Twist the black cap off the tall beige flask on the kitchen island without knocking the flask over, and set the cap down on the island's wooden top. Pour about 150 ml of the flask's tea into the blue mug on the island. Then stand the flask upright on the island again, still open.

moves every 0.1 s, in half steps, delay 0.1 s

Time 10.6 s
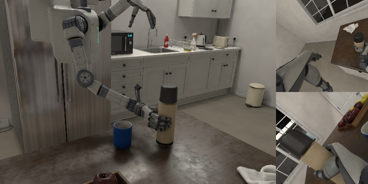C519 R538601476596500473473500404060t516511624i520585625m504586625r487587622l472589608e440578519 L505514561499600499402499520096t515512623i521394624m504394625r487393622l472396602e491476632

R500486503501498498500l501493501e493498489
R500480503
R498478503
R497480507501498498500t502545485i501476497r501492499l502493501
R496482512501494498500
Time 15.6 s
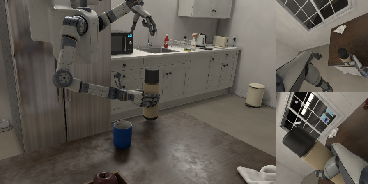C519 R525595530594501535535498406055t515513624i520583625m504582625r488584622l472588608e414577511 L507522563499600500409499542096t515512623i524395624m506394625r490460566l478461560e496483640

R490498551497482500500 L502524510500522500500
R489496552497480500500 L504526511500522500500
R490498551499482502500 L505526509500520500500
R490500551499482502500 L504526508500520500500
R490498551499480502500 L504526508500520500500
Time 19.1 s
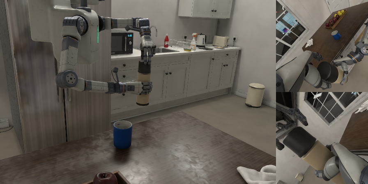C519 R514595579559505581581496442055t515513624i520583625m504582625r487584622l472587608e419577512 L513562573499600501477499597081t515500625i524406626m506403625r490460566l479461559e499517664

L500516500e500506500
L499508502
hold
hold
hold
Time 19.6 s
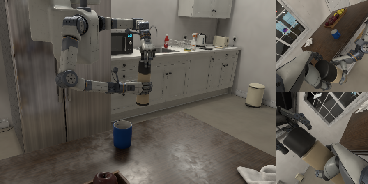C519 R514595579559505581581496442055t515513624i520583625m504582625r487584622l472587608e419577512 L513565574499600500477499597084t515503624i524404626m506403625r490460566l479461560e499518665

Lt500494500i500504500m500505500
hold
Lt500495500i500504500m501505500
Lt500495500i500504500m501505500
Lt500495500i500504500m500505500
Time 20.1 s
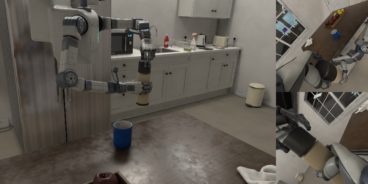C519 R514595579559505581581496442055t515513624i520583625m504582625r487584622l472587608e419577512 L513565574499600500477499597074t515497624i524408626m506408625r490460566l479461560e499518665

Lt500499500i500504500m500505500
Li500504500m499500500
Li500504500m500499500
Lt500490500m500504499r500500499l500500499
Lt501471498i499512500m500514498r500500497l500500498
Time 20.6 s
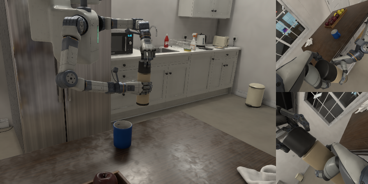C519 R514595579559505581581496442055t515513624i520583625m504582625r487584622l472587608e419577512 L513565574499600500477499597070t515497624i524412625m506411625r490460566l479461560e499518665

Lt503454491i498521498m500522496l500500497
Lt504450487i498525497m500524495r500500497l501500497
Lt504450486i498526496m500525494r500500497
Lr500500497l501499497
Lr500500497
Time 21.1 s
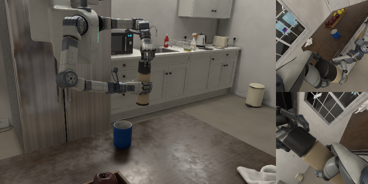C519 R514595579559505581581496442055t515513624i520583625m504582625r487584622l472587608e419577512 L513565574499600501476499597065t515493625i524413625m506413625r490460563l479461557e499518665

Lr500500497l500500498
Lr500499497l500500498
L500500500500496500500
L500500500500488500500
L498500499500480500500r499499498l500499499
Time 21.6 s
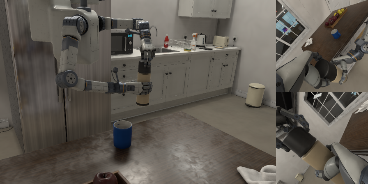C519 R514595579559505581581496442055t515513624i520583625m504582625r487584622l472587608e419577512 L513565574499600501475499597065t515493625i524413625m506413625r491459558l479460553e499518664

L498500499498474499500
L500500500498468499500
L500498500500468500500t512450486i496524497m498526494r500498499l500499499
L501498498500468500500t516450486
L503498500500466500500t520450486
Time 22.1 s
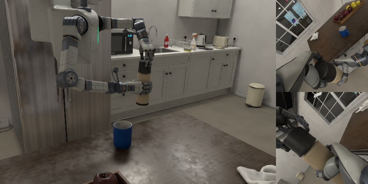C519 R514595579557505582582496443055t515513624i520584625m504581625r487584622l472587608e419577512 L513565574499600500454499589063t504492623i526415625m508412625r490458556l478459552e499517664

L502500501500466500500
L502500501500466500500t520450486
L500500500500468500500
L498498499500472500500
L498500499500482500500t504450486i498526497m500523495
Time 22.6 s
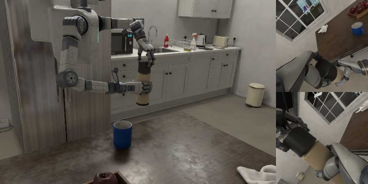C519 R514595578558505582582496443055t515513624i520583625m504582625r487584622l472587608e419577511 L513565574498600500431499572064t520493625i523413625m505414625r490457556l478458551e501517660

L498500499498492499500
Lt500450486
hold
L498500499500500500500t498450486
hold
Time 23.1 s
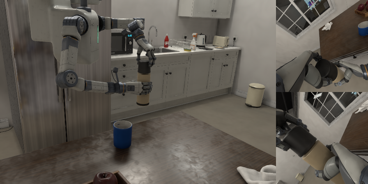C519 R514595578558505581581496442055t515513624i520583625m504582625r487584622l471587608e419577512 L513565574499600500425499566064t523493625i523413625m505415625r490457556l478458551e501517659

hold
L499500502498494499500t498450486
L499500502498488499500
L498500499500480500500
L498500499500472500500
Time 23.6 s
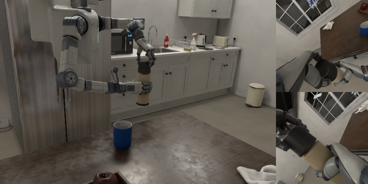C519 R514595579559505581581496442055t515513624i520583625m504581625r487584622l471587608e419577512 L513565574499600500423499564064t519493625i523413626m505414625r490457556l478458551e502517658

L500500500500466500500
L500500500500464500500
L500498500500464500500
L500498500501464498500
Rt502546486i502478498m500488498l503494501 L499500502501464498500
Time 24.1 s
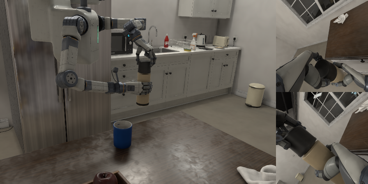C519 R514595579558505581581496442055t515513624i520583625m504581625r487584622l472587608e419577512 L513565575498600499407499536064t515493624i523413626m505413625r490457556l478458551e504517650

L499500502500464500500
L499500502500464500500
L500500500500466500500e502482463
L498500499500466500500e500472462
L497500500500464500500e499470463
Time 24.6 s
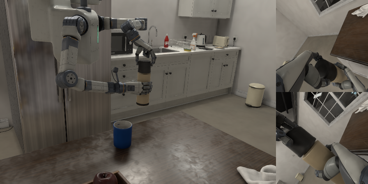C519 R514595579558505581581496442055t515513624i522583625m504581625r487584621l473587608e419577512 L512565575499600499400499504064t515493624i523413626m505413625r490457556l478458551e505515641

L497500500500464500500e497474462
L500500500500464500500e496474463
L500500500500464500500e495474465
L500500500500466500500e493476467
L498500499500466500500e494480469
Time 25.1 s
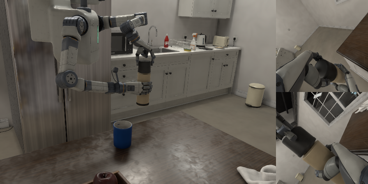C519 R514595579558505581581496442055t515513624i522583625m504581625r487584621l473588608e419577512 L512565575500600499405499470064t515493624i523413626m505413625r490457556l478458551e504508631

L497500500500464500500e492480468
L499500502500464500500e489474468
L500500500500464500500t503451486m501525494e488474470
L498500499500466500500e488480470
Rl501494501 L498500499500466500500e488482473
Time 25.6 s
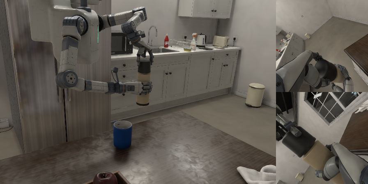C519 R514595579558505581581496442054t515513624i522583625m504581625r487584621l473588608e419577512 L511565575500600499420499441064t515493624i524413626m506413625r490457556l478458551e502501623

L500500500500464500500
L500500500500464500500
L497500500500466500500e503524487
L497500500500464500500t507451486e506536489
L500500500500464500500
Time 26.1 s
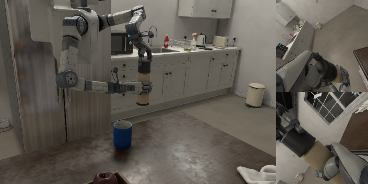C519 R514595579558505581581496442054t515513624i522583625m504581625r487584621l472588608e419577512 L511565575501600499443499418064t512492624i524413626m507413625r490457556l478458551e501502617

L500500500500466500500e502524488
L498500499500466500500
L498500499500468500500e496502489
L500500500500476500500
L500500500500484500500
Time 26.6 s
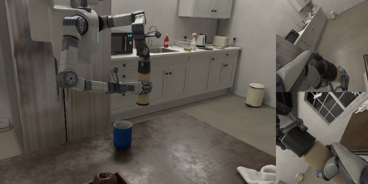C519 R514595579558505581581496442054t515513624i522583625m504581625r487584621l472588608e419577512 L511565575501600499473499404065t514493624i524413626m507413625r490457556l478458551e501507614

Rt504546486i500479498m500488497l501494501 L499500502500492500500t507451486
hold
hold
hold
L500500500500496500500
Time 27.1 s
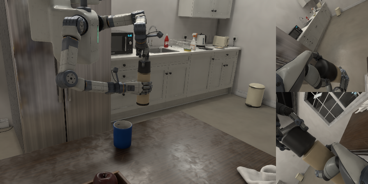C519 R514595579558505581581496442054t515513624i522583625m504581625r487584621l472587608e419577512 L511565575501600499480499402065t515493624i524413626m507413625r490457556l478458551e501507613

L500500500500490500500e497494495
L498500499500482500500e496496492
L498498499500476500500
L500500500500472500500e496498492
L500500500500468500500
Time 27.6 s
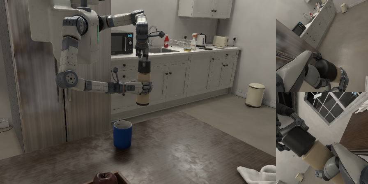C519 R514595579558505581581496442054t515513624i521583625m504581625r487584621l472587608e419577512 L510565574501600499492499400065t515493624i524413626m507413625r490457556l478458551e500506612

L500498500500466500500e496498492
L497500500500464500500
L499500502500464500500e499502492
L500498500500464500500
L500498500500464500500
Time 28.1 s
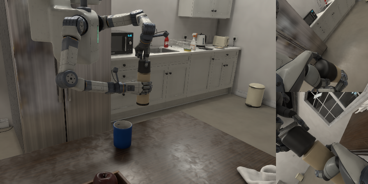C519 R514595579558505581581496442054t515513624i521583625m504581625r487584621l472587608e419577512 L510565574501600499520499402065t516493624i524413626m507413625r490457556l478458551e499506610

L499500502500462500500
L499500502500464500500e502502501
L500498500500464500500
L500498500500464500500
L500500500500464500500
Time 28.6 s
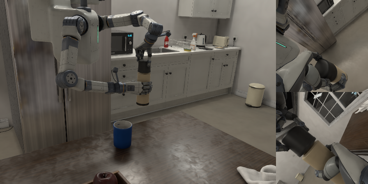C519 R514595579558505581581496442054t515513624i521583625m504581625r487584621l472587608e419577512 L510565574501600500555499417065t516493624i524413626m507413625r490457556l478458551e500508610

L499498502500462500500
Ri499478497m501488497l501494501 L497498500500464500500
L497500500500464500500
L500500500500464500500
L500498500500464500500
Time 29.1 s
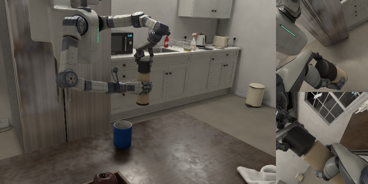C519 R514595579558505581581495442054t515513624i521582625m504581625r487583621l472587608e419577512 L510565573502600500580499440065t516493624i524413626m507413625r490457556l478458551e501509613

L499498502500464500500
L499498502500464500500
L499498502500464500500
L500498500499464502500
L500498500499464502500
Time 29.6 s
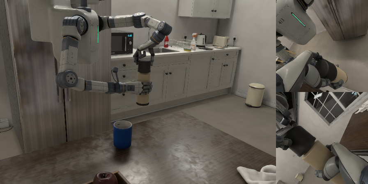C519 R514595579558505581581495442054t515513624i521582625m504581625r487583621l472587608e419577512 L511565573502600501594499467065t515493624i524413626m507413625r490457556l478458551e503510619

L499498502500462500500
L497498500500464500500
L497498500500464500500
L500498500500464500500
L500498500500462500500t506450486m499525494
